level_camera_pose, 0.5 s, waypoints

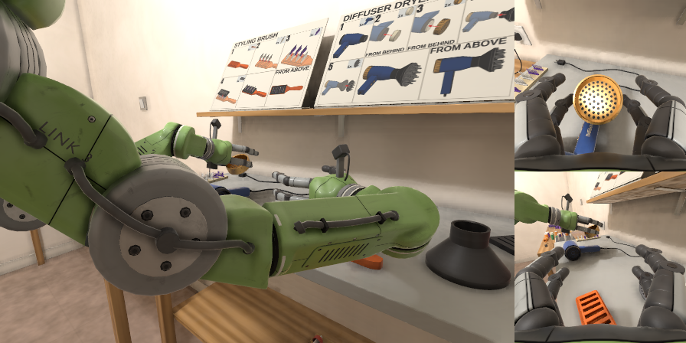R 91 159 585, -37 0 93, 93 0 37, 104, tips 18 -60 146, 18 60 147, -18 60 147, -18 -60 147. L -66 157 873, 50 34 79, 85 -4 -52, 102, tips 18 59 146, 18 -59 147, -18 -46 149, -18 40 150. Base. Camera 293, -1 22 97, 100 4 0
R523540396463500593593500537104t500500500i500500500m500500500r500500500 L484539468550534579585496448102t500500500i500500500m500500500r500500500 B500500500

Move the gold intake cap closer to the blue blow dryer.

R515538392446500584584500554103 L494537458562523575578484440102m500511500r500490500
